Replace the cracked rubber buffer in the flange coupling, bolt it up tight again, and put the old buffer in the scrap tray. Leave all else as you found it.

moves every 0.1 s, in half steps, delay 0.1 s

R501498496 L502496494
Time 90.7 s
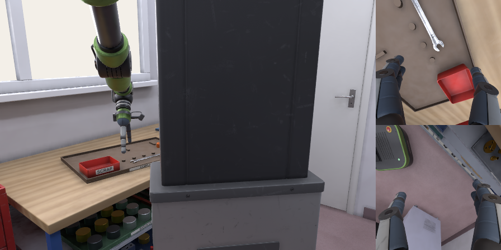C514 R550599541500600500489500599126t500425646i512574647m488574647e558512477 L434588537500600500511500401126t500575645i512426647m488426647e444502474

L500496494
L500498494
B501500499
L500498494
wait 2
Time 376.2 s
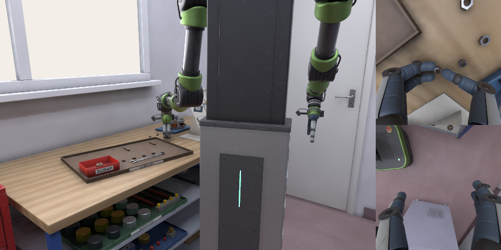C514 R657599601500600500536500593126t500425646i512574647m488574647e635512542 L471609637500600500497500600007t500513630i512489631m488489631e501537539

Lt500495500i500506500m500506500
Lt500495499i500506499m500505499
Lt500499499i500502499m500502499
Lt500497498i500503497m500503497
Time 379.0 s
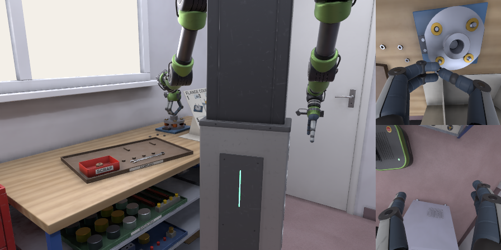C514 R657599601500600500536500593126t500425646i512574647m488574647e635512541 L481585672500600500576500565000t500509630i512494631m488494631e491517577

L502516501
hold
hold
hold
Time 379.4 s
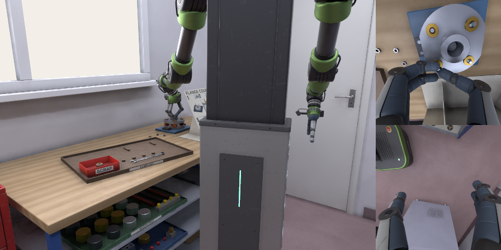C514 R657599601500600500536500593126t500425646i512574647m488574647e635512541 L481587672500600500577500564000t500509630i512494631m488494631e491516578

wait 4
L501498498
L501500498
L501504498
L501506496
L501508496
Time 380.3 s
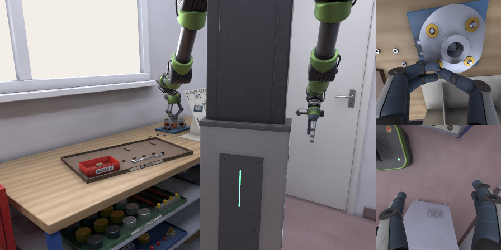C514 R657599601500600500536500593126t500425646i512574647m488574647e635512541 L481588672500600500577500564000t500509630i512494631m488494631e491516579

L501510496
L501508496
L499504494
hold
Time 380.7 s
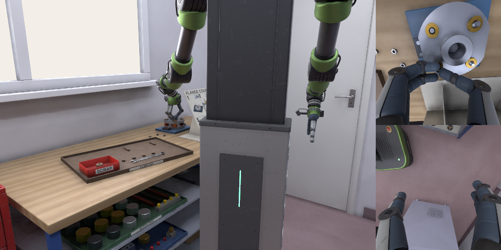C514 R657599601500600500536500593126t500425646i512574647m488574647e635512541 L480589672500600500576500564000t500508630i512493631m488493631e490516579

hold
Lt500496496i500502497m500503497
Lt500505499i500494499m500494499
Lt500511500i500488500m500488500
Lt500512501i500488500m500487500
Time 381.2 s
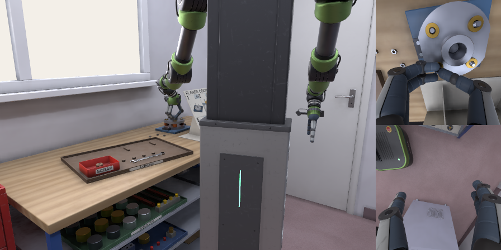C514 R657599601500600500536500593126t500425646i512574647m488574647e635512541 L480590672500600500577500564002t500510628i512491630m488491630e490516579

Li500492500m500492500
Lt500503500
hold
hold
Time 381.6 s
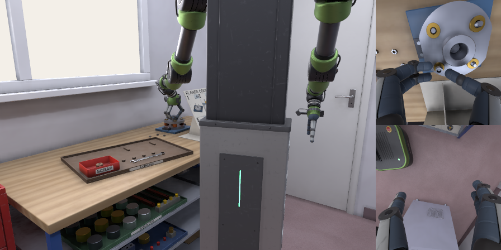C514 R657599601500600500536500593126t500425646i512574647m488574647e635512541 L480590672500600500576500564022t500520629i512481630m488481630e490516579

hold
L500494497
L500490497
L501484496
L497472491500498500500
L491462484500494500500
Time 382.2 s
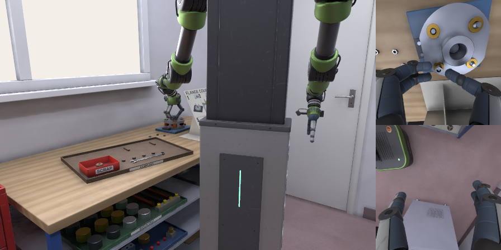C514 R657599601500600500536500593126t500425646i512574647m488574647e635512541 L480588672500600500576500564022t500520629i512481630m488481630e490517578

L476460471500486500500
L463470455501478498500
L445490442501468498500
L435512435501460498500
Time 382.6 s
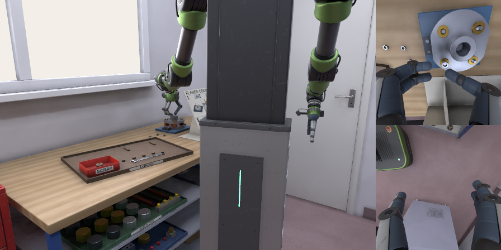C514 R657599601500600500536500593126t500425646i512574647m488574647e635512541 L476583667501600501571499571022t500520629i512481630m488481630e490522570

L433536439500456500500
L433554446500456500500
L437564454499458502500
L443566460498460503500
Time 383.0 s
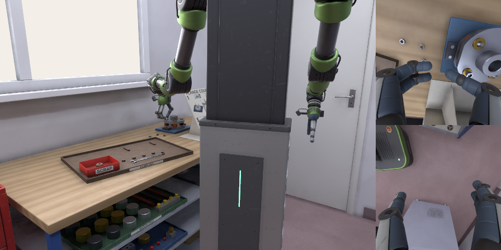C514 R657599601500600500536500593126t500425646i512574647m488574647e635512541 L464589658501600501551498586022t500520629i512481630m488481630e489527562

L454552468498468503500
L468538475499478502500
L481518485
hold
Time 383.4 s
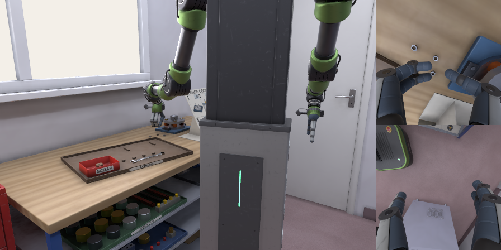C514 R657599601500600500536500593126t500425646i512574647m488574647e635512541 L456598653500600500535500594022t500520629i512481630m488481630e488528559

L501500496502498501500
L502498497
hold
hold
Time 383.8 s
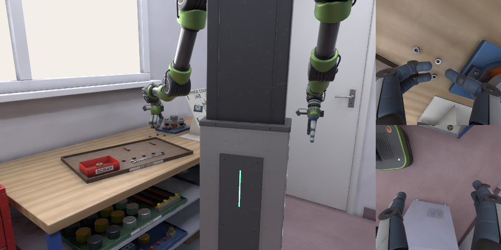C514 R657599601500600500536500593126t500425646i512574647m488574647e635512541 L456599652500600500533500594022t500520629i512481630m488481630e488528559

hold
L501506498
L501514498
L501528498
L501536498500500500500
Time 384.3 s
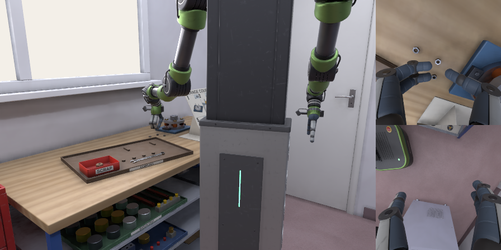C514 R657599601500600500536500593126t500425646i512574647m488574647e635512541 L456601652500600500533500594022t500520629i512481630m488481630e488528559

L501540498
L500534497
L500524497
L501514498
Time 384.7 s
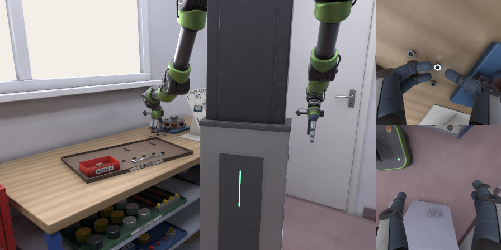C514 R657599601500600500536500593126t500425646i512574647m488574647e635512541 L456607652500600500533500594022t500520629i512481630m488481630e487527561

L501506498
hold
hold
Lt500496500i500504500m500504500
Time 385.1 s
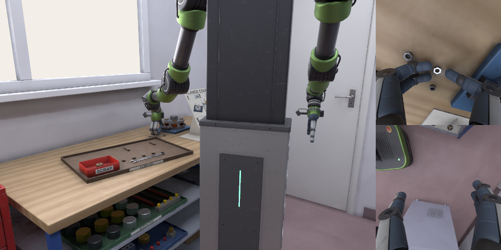C514 R657599601500600500536500593126t500425646i512574647m488574647e635512541 L456609653500600500533500594022t500520629i512481630m488481630e487526562

Lt500495500i500505500m500505500
Lt500495500
Lt500495500i500505500m500505500
Lt500495500i500505500m500505500
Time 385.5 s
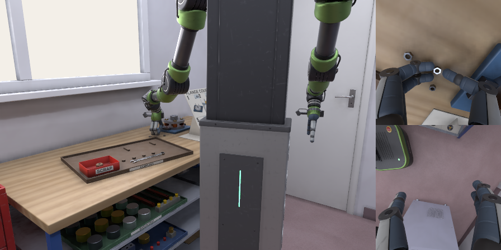C514 R657599601500600500536500593126t500425646i512574647m488574647e635512541 L456609653500600500533500594012t500515629i512486630m488486630e487526562

Lt500495500i500505500m500505500
Lt500495500i500505500m500505500
Lt500495500i500505500m500505500
Lt500495500i500505500m500505500
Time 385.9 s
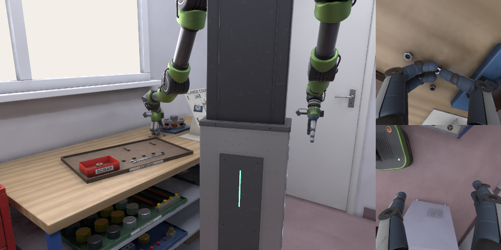C514 R657599601500600500536500593126t500425646i512574647m488574647e635512541 L456609653500600500533500594000t500509630i512491631m488491631e487526562

Lt500499500i500501500m500501500
Lt500498498i500502498m500502498
Lt500497497i500503497m500503497
Lt500495497i500505497m500505497
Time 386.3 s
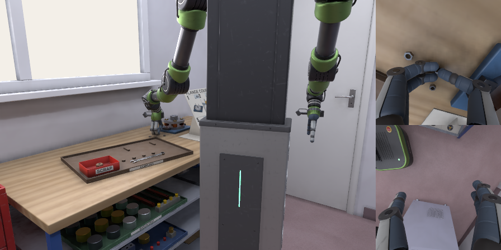C514 R657599601500600500536500593126t500425646i512574647m488574647e635512541 L456609653500600500533500594000t500508629i512492631m488492631e487526562

L502494497
L502488497t500494497
L502468497
L501444498t500493496i500506497m500506497
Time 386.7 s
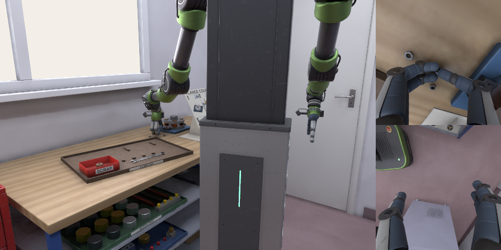C514 R657599601500600500536500593126t500425646i512574647m488574647e635512541 L456607653500600500533500594000t500508629i512492631m488492631e487527561

L504420505
L507406517500498500500t500492495i500507496m500507496
L516406543500494500500
L525414569500490500500
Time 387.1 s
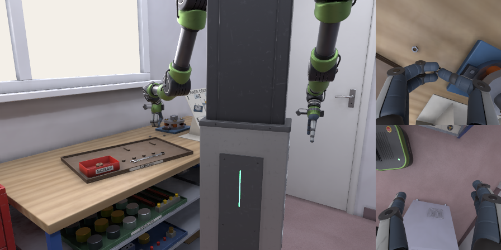C514 R657599601500600500536500593126t500425646i512574647m488574647e635512541 L457593655500600501532499595000t500508629i512492631m488492631e488527560

L534430592500488500500
L538444602500488500500
L541464602500488500500
L541482595500490500500
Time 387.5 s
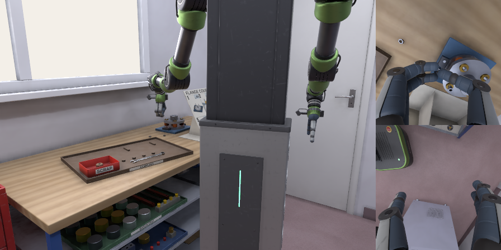C514 R657599601500600500536500593126t500425646i512574647m488574647e635512542 L463583672500600500525500597000t500508629i512492631m488492631e488519574

L534504570500492500500
L522516545
L512522518
L505516506502498501500
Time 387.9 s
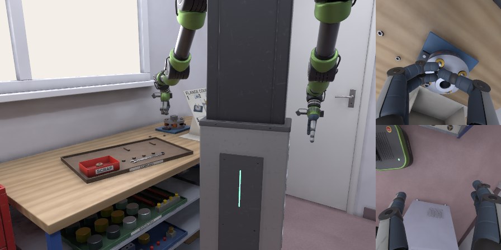C514 R657599601500600500536500593126t500425646i512574647m488574647e635512541 L467586682500600499522501598000t500508629i512492631m488492631e488510584

hold
L502502497
hold
hold
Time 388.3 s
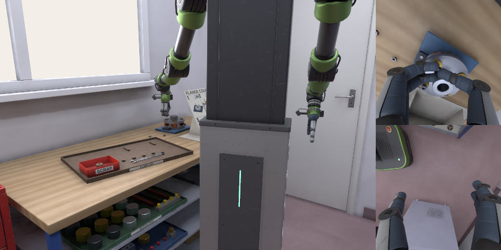C514 R657599601500600500536500593126t500425646i512574647m488574647e635512541 L467587683500600500521500598000t500508629i512492631m488492631e488510585

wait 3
L500496497
L501498498
L501502498
L502506497
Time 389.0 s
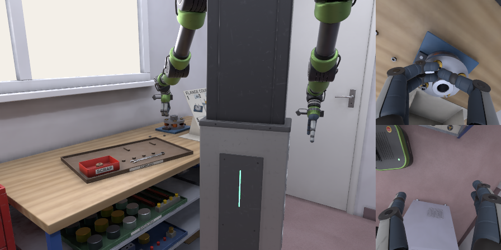C514 R657599601500600500536500593126t500425646i512574647m488574647e635512541 L467588683500600500521500598000t500508629i512492631m488492631e488509585

L501508496
L501508496
L501506496
L502504494
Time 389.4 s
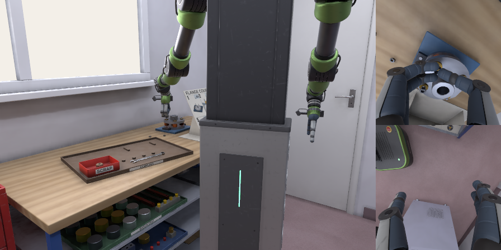C514 R657599601500600500536500593126t500425646i512574647m488574647e635512541 L467590683500600500521500598000t500507629i512492631m488492631e488509586

hold
L500500493t500494496i500505497m500506497
Lt500498499i500502499m500502499
Lt500501500i500499500m500499500
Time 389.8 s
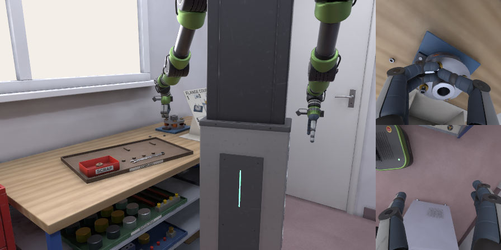C514 R657599601500600500536500593126t500425646i512574647m488574647e635512541 L467590683500600500521500598000t500508629i512492631m488492631e488509585

Lt500502500i500497500m500497500
Lt500504500i500496500m500496500
L501498496t500505500i500495500m500495500
Lt500512501i500491500m500491500
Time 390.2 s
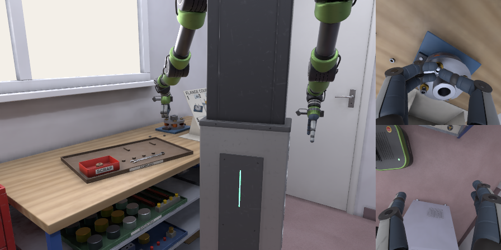C514 R657599601500600500536500593126t500425646i512574647m488574647e635512541 L467590682500600500521500598005t500511628i512489631m488488631e488509585

Lt500513501
Lt500508501
Lt500502500
Lt500499500
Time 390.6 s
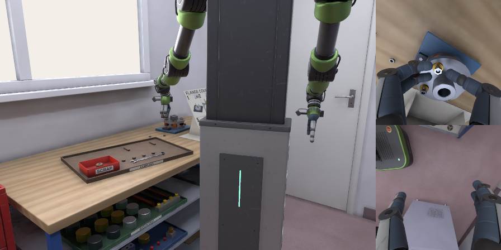C514 R657599601500600500536500593126t500425646i512574647m488574647e635512541 L467590682500600500521500598023t500521629i512481631m488481631e488509585

hold
L501494496t500499500
L501490496m500500499
L501484496
L500472490501502498500
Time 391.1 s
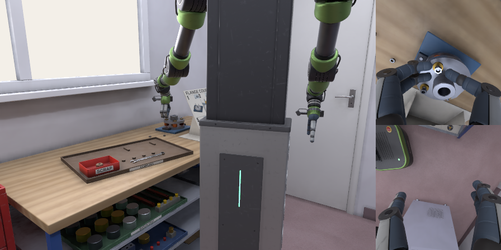C514 R657599601500600500536500593126t500425646i512574647m488574647e635512541 L467589682500600500521500598022t500520629i512481631m488481631e488510585

L499462480501504498500
L495458458503510500500
L493466434503516500500
L490486410503524500500
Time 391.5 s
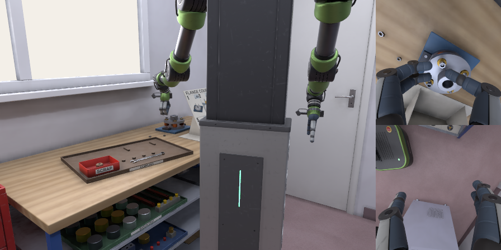C514 R657599601500600500536500593126t500425646i512574647m488574647e635512541 L466583677500600501526499597022t500520629i512481631m488481630e489517577

L490508395501530498500
L495534392500532500500
L500554395497532500500
L506566407497530500500
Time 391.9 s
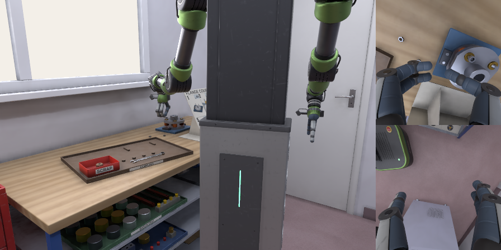C514 R657599601500600500536500593126t500425646i512574647m488574647e635512541 L465587660501600502543498590022t500520629i512481631m488481630e490527563

L508568418497528500500
L510558436497524500500
L506540453499516502500
L504522473499510502500
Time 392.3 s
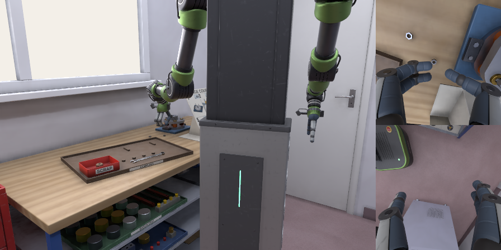C514 R657599601500600500536500593126t500425646i512574647m488574647e635512541 L466598648500600500556500583022t500520629i512481631m488481630e492531555

hold
hold
hold
hold
hold
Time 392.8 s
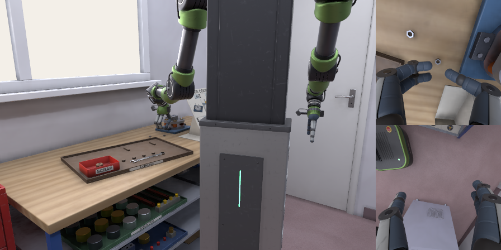C514 R657599601500600500536500593126t500425646i512574647m488574647e635512541 L466599647500600500557500582022t500520629i512481631m488481630e492531554

hold
L501506496500496500500
L501514496500492500500
L502530497500490500500
L501538498500488500500
L501540498500490500500
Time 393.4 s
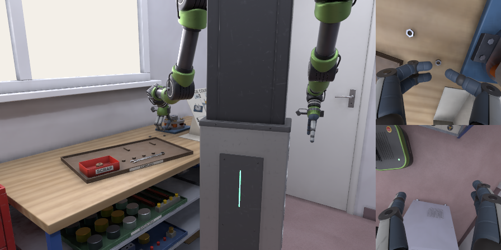C514 R657599601500600500536500593126t500425646i512574647m488574647e635512541 L466602647500600500553500585022t500520629i512481631m488481630e492531554

L501534498500492500500
L501524498
L501514498
hold
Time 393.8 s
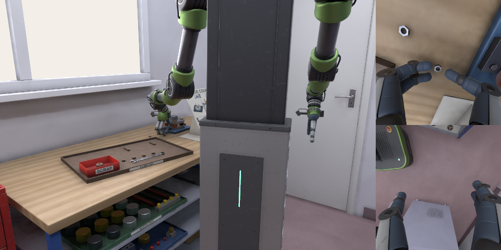C514 R657599601500600500536500593126t500425646i512574647m488574647e635512541 L466608647500600499550501587022t500520629i512481631m488481630e492531555

hold
hold
Lt500496500i500505499m500504500
Lt500495500m500505500
Lt500495500i500505500
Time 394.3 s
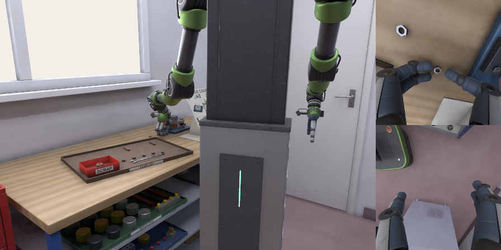C514 R657599601500600500536500593126t500425646i512574647m488574647e635512541 L466609647500600500550500587018t500518629i512483631m488483630e492531555

Lt500495500i500505500m500505500
Lt500495500i500505500m500505500
Lt500495500i500505500m500505500
Lt500495500i500505500m500505500
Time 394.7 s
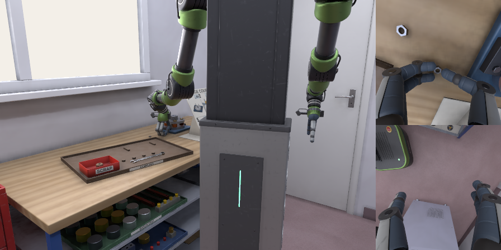C514 R657599601500600500536500593126t500425646i512574647m488574647e635512541 L466609647500600500550500587006t500512629i512489631m488489630e492531555

Lt500495500i500505500m500505500
Lt500495500i500505500m500505500
L502494497t500499499i500501499m500501499
L502488497t500497497i500503497m500502497
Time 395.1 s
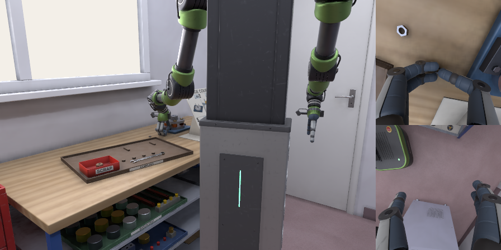C514 R657599601500600500536500593126t500425646i512574647m488574647e635512541 L466608647500600500550500587000t500508630i512493632m488492632e492531555

L501468498m500503497
L500442500t500494497i500504498m500504498
L507416505501496498500t500494497i500505498m500505499
L516400516501492498500t500493496m500505498
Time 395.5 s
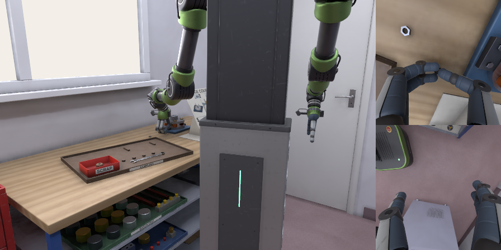C514 R657599601500600500536500593126t500425646i512574647m488574647e635512541 L466603647500600500550500587000t500508629i512493630m488492630e493532553

L532400537503486500500i500506497
L548410560503480500500
L562430580503476500500t500492495m500506497
L568446594500472500500
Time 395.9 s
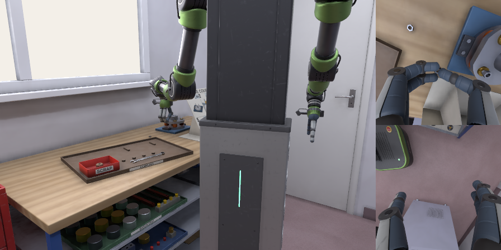C514 R657599601500600500536500593126t500425646i512574647m488574647e635512542 L472587654500600501542499591000t500508630i512493631m488493630e495530557

L572462604500472500500
L572476606499470502500
L566492605499472502500
L557506596500474500500
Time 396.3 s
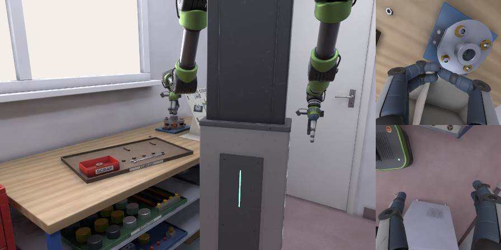C514 R657599601500600500536500593126t500425646i512574647m488574647e635512541 L485581674500600500524500597000t500508630i512493630m488493630e498523572

L539518574500480500500
L524526549
L510526524502494501500
L504520508
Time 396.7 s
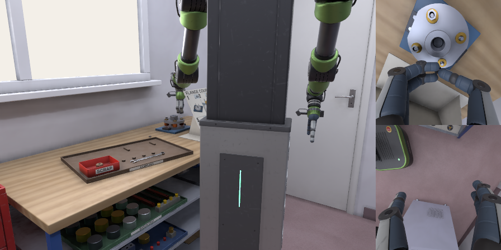C514 R657599601500600500536500593126t500425646i512574647m488574647e635512541 L490585685500600499515501599000t500508630i512493630m488493630e499514583

hold
hold
hold
hold
